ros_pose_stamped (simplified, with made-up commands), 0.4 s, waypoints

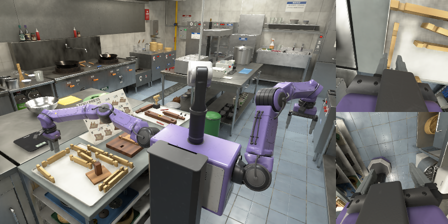R 528 -363 298, 0 0 -100, 0 -100 0, 94. L -89 823 80, 0 0 -100, 3 -100 0, 26. Base. Camera -628 -271 805, 78 47 -42, 52 -85 2
right_pose: {position: {x: 0.5276, y: -0.3626, z: 0.2976}, orientation: {x: -1.000, y: 0.000, z: 0.000, w: 0.000}}
right_gripper: {position: 0.0940}
left_pose: {position: {x: -0.0892, y: 0.8232, z: 0.0798}, orientation: {x: 1.000, y: 0.015, z: -0.001, w: 0.001}}
left_gripper: {position: 0.0264}
base: {forward: 0.0000, left: 0.0000, turn_left: 0.000}

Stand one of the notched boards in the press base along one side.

right_pose: {position: {x: 0.5281, y: -0.3631, z: 0.2978}, orientation: {x: -1.000, y: 0.000, z: 0.000, w: 0.000}}
left_pose: {position: {x: -0.0907, y: 0.8276, z: 0.0351}, orientation: {x: 1.000, y: 0.016, z: -0.001, w: -0.003}}
